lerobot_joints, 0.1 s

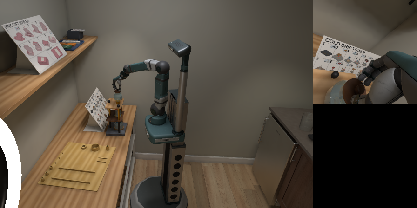R joints 51 -10 122 30 -1, 348 -328 428, 0 -3 -100, 65 -76 2, 31, tips 15 24 124, 24 69 125, 6 70 126. Torso joints 706. Base. Camera 416 1514 1252, -20 -86 -47, -98 20 4
{"j1.pos": 50.5, "j2.pos": -10.4, "j3.pos": 122.1, "j4.pos": 30.1, "j5.pos": -1.3, "grip.pos": 32, "thumb_x.pos": 15.2, "thumb_y.pos": 23.9, "thumb_z.pos": 124.3, "index_x.pos": 23.6, "index_y.pos": 69.1, "index_z.pos": 125.2, "middle_x.pos": 6.0, "middle_y.pos": 69.6, "middle_z.pos": 125.6, "t1.pos": 706.3, "forward.pos": 0.0, "left.pos": 0.0, "turn_left.pos": 0.0}

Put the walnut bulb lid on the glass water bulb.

{"j1.pos": 50.5, "j2.pos": -10.7, "j3.pos": 121.5, "j4.pos": 31.0, "j5.pos": -1.3, "grip.pos": 32, "thumb_x.pos": 15.4, "thumb_y.pos": 23.6, "thumb_z.pos": 124.3, "index_x.pos": 23.6, "index_y.pos": 69.9, "index_z.pos": 125.2, "middle_x.pos": 6.0, "middle_y.pos": 70.1, "middle_z.pos": 125.6, "t1.pos": 706.4, "forward.pos": 0.0, "left.pos": 0.0, "turn_left.pos": 0.0}
